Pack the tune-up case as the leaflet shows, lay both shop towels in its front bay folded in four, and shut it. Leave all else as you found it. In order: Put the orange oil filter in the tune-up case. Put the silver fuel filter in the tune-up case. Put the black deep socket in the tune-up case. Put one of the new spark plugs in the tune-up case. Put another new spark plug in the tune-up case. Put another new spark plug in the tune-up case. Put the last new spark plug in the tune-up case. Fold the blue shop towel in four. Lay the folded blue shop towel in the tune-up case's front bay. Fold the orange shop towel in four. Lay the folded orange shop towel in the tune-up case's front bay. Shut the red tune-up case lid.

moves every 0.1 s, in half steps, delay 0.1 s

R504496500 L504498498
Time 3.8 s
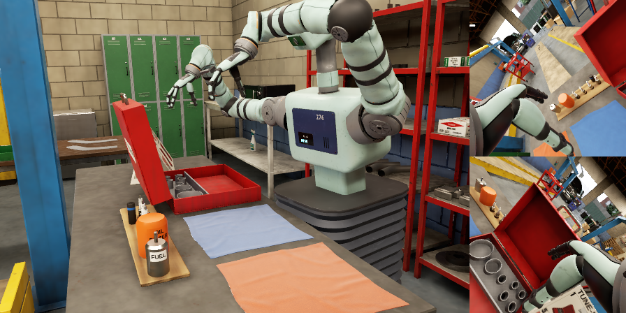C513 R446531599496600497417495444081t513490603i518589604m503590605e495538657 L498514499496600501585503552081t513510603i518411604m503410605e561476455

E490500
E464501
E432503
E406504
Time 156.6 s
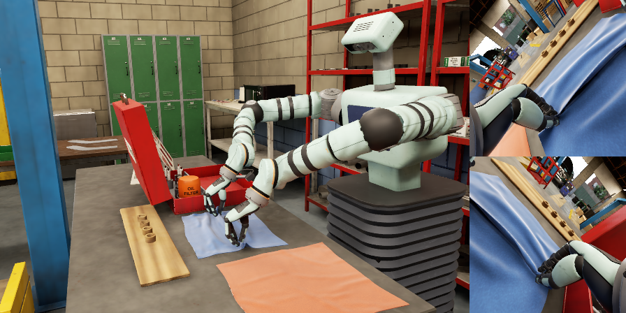C513 R476612530495600498407495464001t513528605i518541605m504541605e515539606 L500608473496600502596503529000t513470605i518460605m504460605e576533447

Rt501514496
hold
Rm500497499
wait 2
Rm500497499
Rt501514496
Ri499494498
hold
R501500502i499493497 L502500499
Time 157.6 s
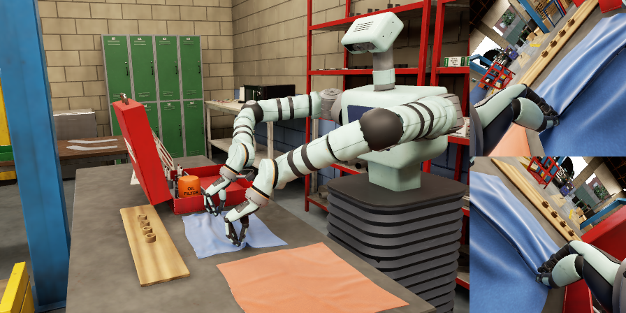C513 R476612530495600498407495464000t513529605i518540605m503541605e515539606 L500608473496600502596503529000t513470605i518460605m503461605e576533447

R501494502502502501500m501496499 L502494499
R502486501 L502486499
R502480501t500513496m500497498 L504480499500498500500
R502478501m500497498e499484498 L504478501
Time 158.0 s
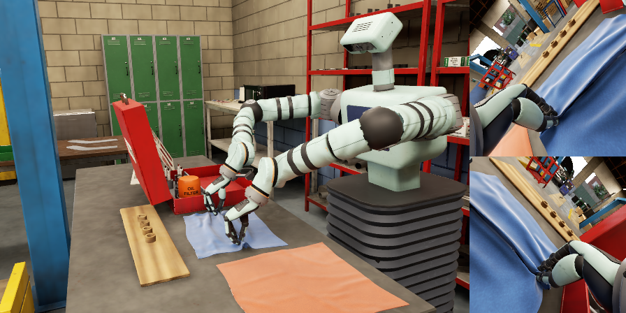C513 R476610530495600499406495465000t513531605i520540605m504540606e515538606 L500607473496600502596503529000t513470605i518460605m503461605e576532446

R502476501 L504478501
R502476501 L502478499
R500474500 L502476499
R500470500 L502472499500498500500
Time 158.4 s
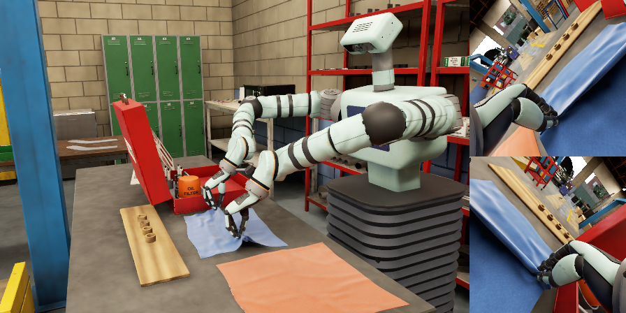C513 R476606530495600499406495465000t513531605i520541605m504540605e515535606 L501602472496600502595503530000t513470605i518460605m503461605e577530446

R499466498 L502466499
R497462497500498500500 L501462498500498500500
R495462496 L499462498t501486496
R494462498500498500500 L499462498500498500500
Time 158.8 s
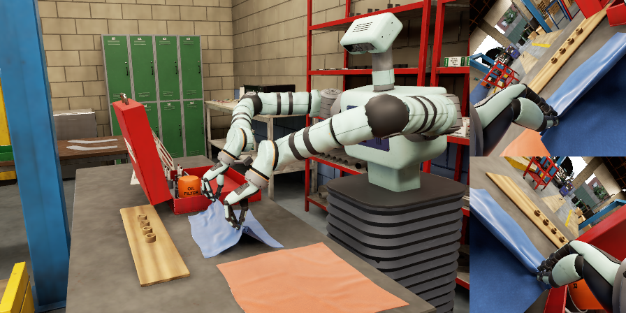C513 R475598529495600499407495464000t513531605i520541605m504540605e515531607 L500595472496600502595503531000t513470605i518460605m503461605e578526445

R493460496500496500500 L497460497500496500500e498476508
R491460495 L497460497
R491462495500498500500 L497460497500498500500
R493462496 L497462497
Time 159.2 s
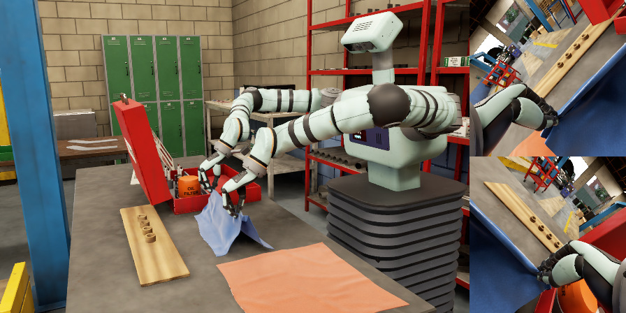C513 R472590528495600498407495462000t513531605i520541605m504540605e516527607 L499587471496600502594503533000t513470605i518460605m503461605e578520445

R491462495500498500500 L495460496500498500500
R491462495 L495462496498496499500
R491462493500498500500 L495462496
R493464496500498500500 L495462496500498500500
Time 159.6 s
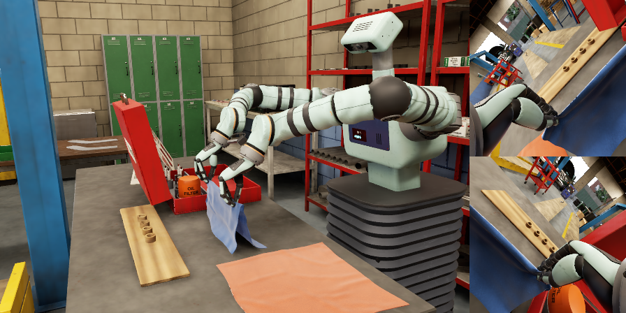C513 R470582527496600498408495461000t513531605i520541605m504540605e516523606 L498579470497600501594503535000t513470605i518460605m503461605e579516446

R495470496499498502500 L497470497
R495476496499498502500 L499478498
L500488500
L500494500
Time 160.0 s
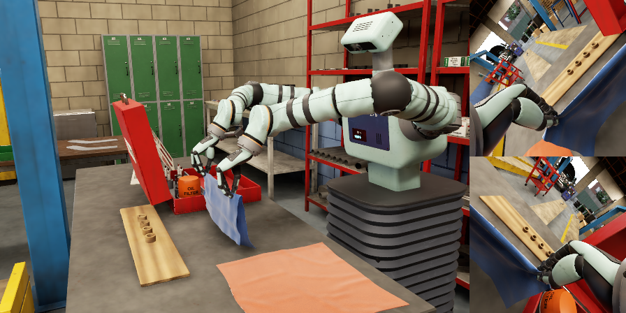C513 R468577526495600498409495460000t513531605i520541605m504540605e516521606 L497573470497600502593503536000t513470605i518460605m503461605e579514447

R502498501
hold
hold
hold
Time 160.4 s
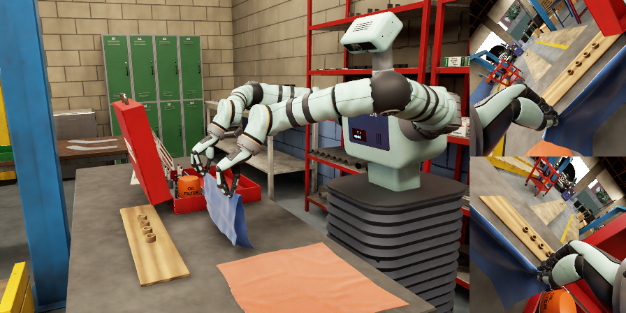C513 R468577526495600498409495460000t513531605i520541605m504540605e516521605 L496573470497600502593503536000t513470605i518460605m503461605e579514447

hold
hold
hold
hold
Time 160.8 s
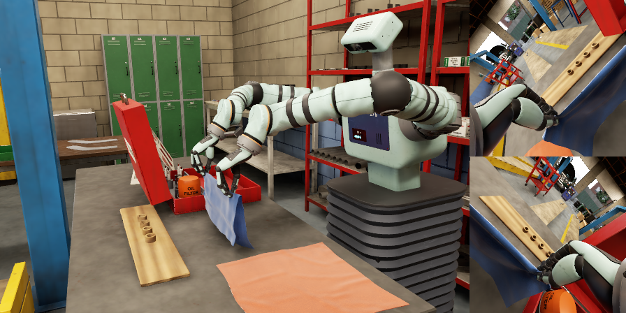C513 R468577526495600498409495460000t513531605i520541605m504540605e516521605 L496573470497600502593503536000t513470605i518460605m503461605e579514447

hold
hold
hold
hold
hold
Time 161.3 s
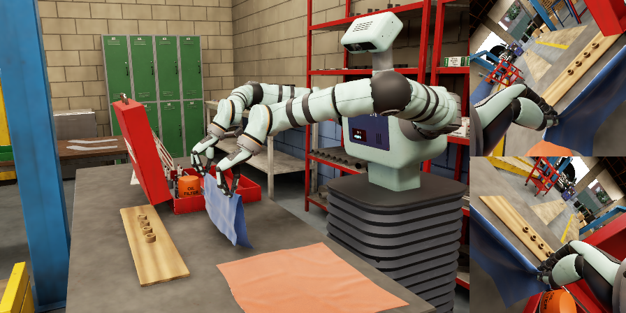C513 R468577526495600498409495460000t513531605i520541605m504540605e516521605 L496573470497600502593503536000t513470605i518460605m503461605e579514447

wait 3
R496488499 L498488499
R490480497 L491480495
R487476494 L487478494
R484476491 L483478493
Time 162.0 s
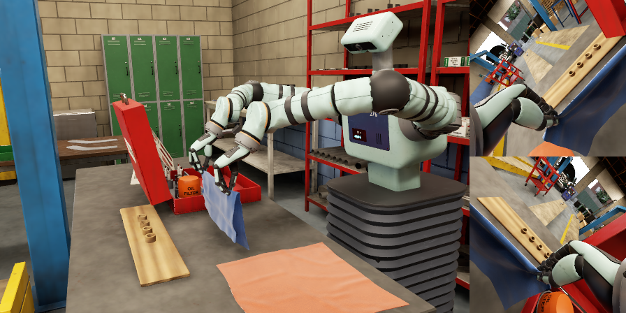C513 R466575525495600498409495460000t513531605i520541605m504540605e516520605 L495571469497600502593503536000t513470605i518460605m503461605e579513447

R479480492 L479480492
R477484492 L477484492
R477488492 L480488490
R477492492 L480490490
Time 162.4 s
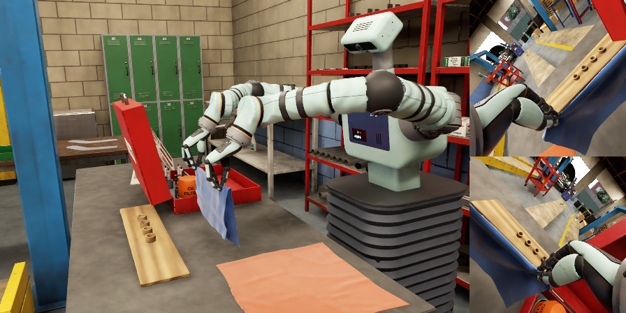C513 R461571523496600498409495460000t513531605i520541605m504540605e516520601 L490568467497600502593502536000t513470605i518460605m503461605e576514450

R481494493 L481494493
R485494496 L485496494
R498500499 L498500499499500504500
R515508506497500503500 L515506506
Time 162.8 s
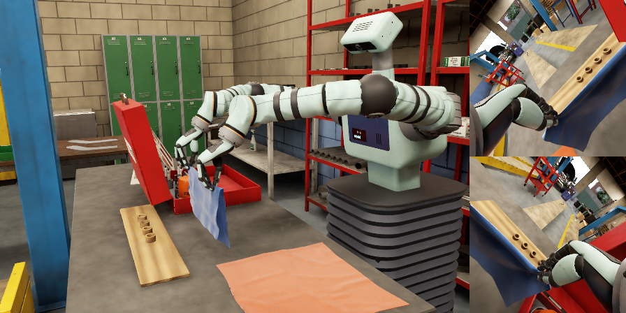C513 R457571521496600498409495459000t513531605i520541605m504540605e516521597 L485567465497600502593503536000t513470605i518460605m503461605e574515452

R526512511 L526512511499500504500
R530512513499500504500e499496518 L530514513498500506500
R532514513498500506500 L532514511498498506500e512494487
R534514512498500506500 L534514512498500506500
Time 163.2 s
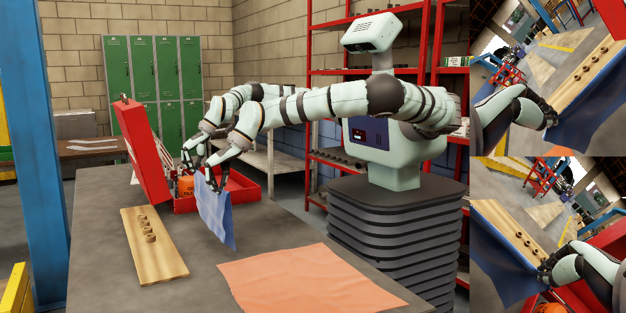C513 R462574523492600497409492460000t513531605i520541605m504540605e516521601 L490571467493600500593507536000t513470605i518460605m503461605e577515449

R535512514498500506500 L535512514496500505500
R537510515498500508500 L537510515496500505500
R537512515496500507500 L537510515498500506500
R537512515496500505500 L537510515498500508500
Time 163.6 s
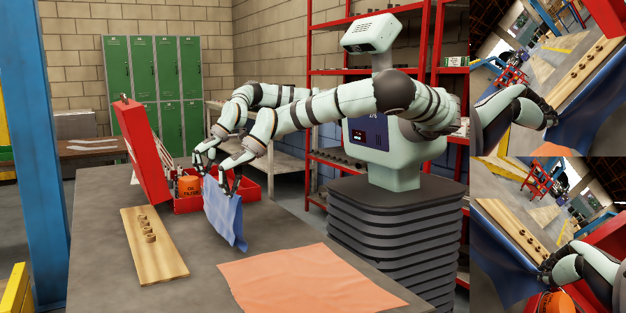C513 R469577526486599495410485460000t513531605i520541605m504540605e516521607 L498574470488599498593512536000t513470605i518460605m503461605e580513445

R535512514498500506500 L535514514496500507500
R535514514498500508500 L535516514496500507500
R534516514498500508500 L535516514498500508500
R534518514496500507500 L534516512498500508500
